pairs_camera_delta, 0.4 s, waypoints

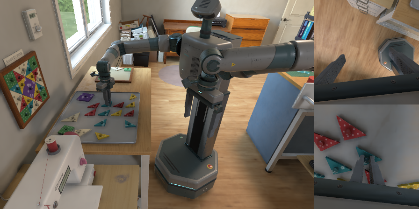R -333 -13 1287, -4 83 56, 44 -49 76, 15. L 163 75 753, -5 83 56, -51 -50 70, 128. Base. Camera 1594, 5 -83 -56

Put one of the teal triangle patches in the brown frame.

R: position x=+0 y=-10 z=-6 grip=-8 | L: position x=+0 y=+0 z=+0 rotation rx=-0.1 ry=+0.0 rz=+0.0 | base forward=+0 left=+0 turn_left=+0.0
